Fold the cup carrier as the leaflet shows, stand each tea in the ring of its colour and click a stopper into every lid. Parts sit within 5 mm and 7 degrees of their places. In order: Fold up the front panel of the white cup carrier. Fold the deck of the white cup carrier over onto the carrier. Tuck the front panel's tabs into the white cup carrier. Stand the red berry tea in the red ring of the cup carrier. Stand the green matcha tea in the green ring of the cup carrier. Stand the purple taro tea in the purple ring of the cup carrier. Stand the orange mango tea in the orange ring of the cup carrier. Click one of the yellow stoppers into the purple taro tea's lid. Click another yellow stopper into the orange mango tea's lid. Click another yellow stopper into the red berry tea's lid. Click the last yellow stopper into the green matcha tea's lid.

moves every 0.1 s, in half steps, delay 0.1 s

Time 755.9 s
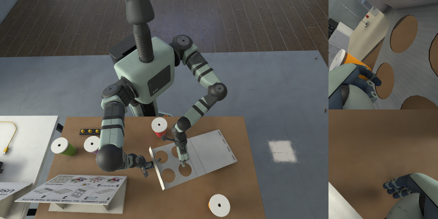C560 R475759309581550530453587483081t513490603i518589604m503590605r489590602e448645290 L513748313504600498481503598035t513493593i513428594m506464562r491466555e557677376

L514496559493580481500t499504504i500497504e569464561
L511498557493580481500t500502502i500499502e562470561
L511498554490580480500t500504505i500495506e553476561
L510502552486580480500t502506507i500493507e547488563
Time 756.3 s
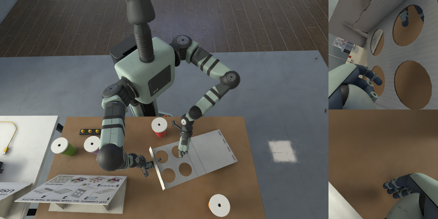C560 R475759310581550530453587483081t513490603i518589604m503590605r489590602e448645290 L516747323514598488535506593041t512497598i513425598m506464562r491466555e571670388

L510508552474574483500t500509505i500490505
L510512552460570484500t501508502i500491501
L509514550454568486500t499506500
L510516548452568487500t499504499
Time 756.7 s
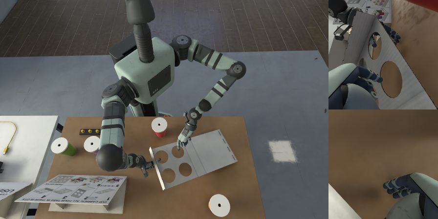C560 R475759309581550530453587483081t513490603i518589604m503590605r489590602e448645290 L518748333514592463579512560055t513506604i512414604m506464562r491466555e581671402

L510518543452568487500
L509518539454564486500t500501500e510516540
L504510526470542490500e503512521
hold
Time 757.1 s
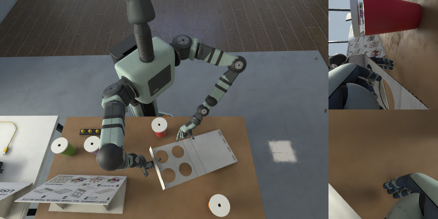C560 R475759310581550530453587483081t513490603i518589604m503590605r489590602e448645290 L520751340499576435597516517061t512510603i512411604m506464562r491466555e585675414

hold
L500500500500500500500
hold
hold
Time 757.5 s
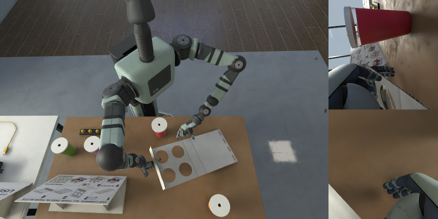C560 R475759310581550530453587483081t513490603i518589604m503590605r489590602e448645290 L520752342493570429599514504061t513510603i512411604m506464562r491466555e585676415

L499498503
hold
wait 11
R502498503 L498526501
R508498505 L499552498e487528475
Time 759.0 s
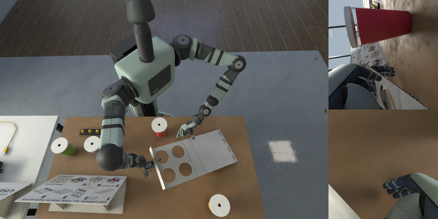C560 R475759310581550530453587483081t513490603i518589604m503590605r489590602e448645290 L520752342493570429599514504061t513511603i512411604m506464562r491466555e585675415

R510498505 L499564498e482532466
R509500504 L501560497e481532469
R508500505 L500556500500500500500e481534476
R506498506 L499548503e482532483
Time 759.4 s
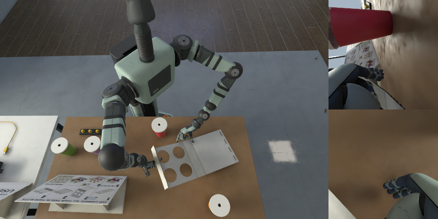C560 R477759310581550530453587483081t513490603i518589604m503590605r489590602e449645290 L520765341493570429599514503061t512510603i512411604m506464562r491466555e582682410

R506498506 L499542503
R502498503 L499534503
L499520503t502501500
Rt500498499 Lt506499501
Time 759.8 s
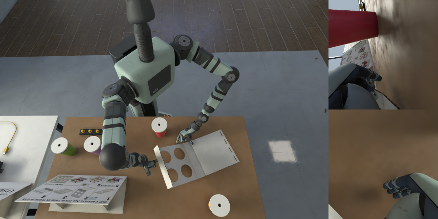C560 R478759311581550530453587483081t513490604i518589604m503590605r489590602e450645290 L520772341493569428599513503062t506512602i512411604m506464562r491466555e579687407

Lt510499501
Lt512498501
Lt514498502
Lt514497502
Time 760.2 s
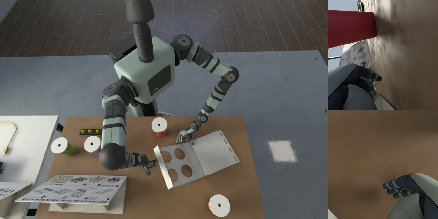C560 R478759311581550530453587483081t513490603i518589604m503590605r489590602e450645290 L520773341494569428599512503063t505512602i512411604m506464562r491466555e579688407

Lt514496502
Lt517496502
Lt518496502
Lt518496502
Lt519496502
Lt520495502
Rt500499499 L502510503t520495502
Rt500500499 Lt520495502
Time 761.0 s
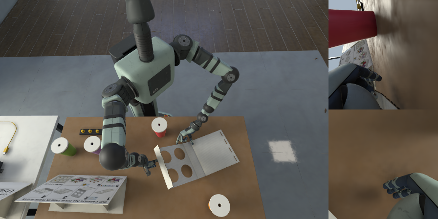C560 R478759311581550530453587483081t513490603i518589604m503590605r489590602e450645290 L520772341494569428599512503062t508511602i512411604m506464562r491466555e579687407

hold
Rt500501500 Lt520494502
Rt500502501
Rt500503501 Lt521494501
Rt500503501
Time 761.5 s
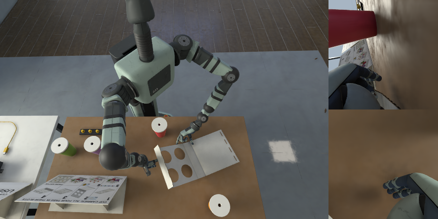C560 R478759311581550530453587483081t513491603i518589604m503590605r489590602e450645290 L520772341494569428599511503061t509511603i512411604m506464562r491466555e579687407

Rt501503501 Lt522494501
Lt523493501
Rt501500500 Lt524493501
R501500502498502501500 Lt523493501
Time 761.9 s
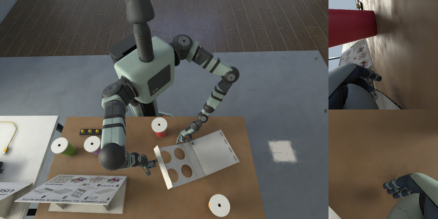C560 R478759311581550530453587483081t513496604i518589604m503590605r489590602e450645290 L520772341495569428599511503062t510511603i512411604m506464562r491466555e579687407

Rt500498499
R501498502500500500500
Lt522493501
Rt500499500
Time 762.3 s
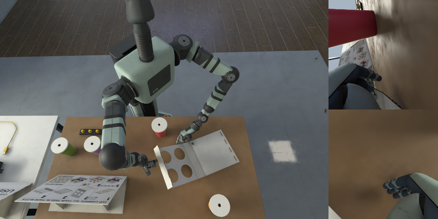C560 R478759311581550529453586483081t513496604i518589604m503590605r489590602e450645290 L520772341495569428599511503061t511511603i512411604m506464562r491466555e579687407

R508484505499500503500 Lt522492501
R528444511496500512500 L500516507e494510494
R546412519492500519500 Le493510492
R558402523492502521500
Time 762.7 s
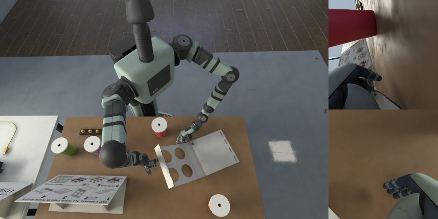C560 R480755311580553529450585482081t513495604i518589604m503590605r489590602e454639293 L520772341495569428599511503062t510512603i512411604m506464562r491466555e579687406

R567406525492502519500
R573416528493500516500 Lt523491501
R582430532494500513500e565426620
R592446536496500509500 Lt523492501
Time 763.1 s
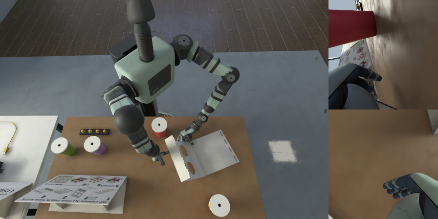C560 R493736316572565526439576478080t513497604i518589604m503590605r489590602e469615313 L520772341495569427599511503061t510510603i512411604m506464562r491466555e579686405

R597458537497500507500
R602468537 Lt522492501r500500501
R602478537501500502500
R604490538e531512524
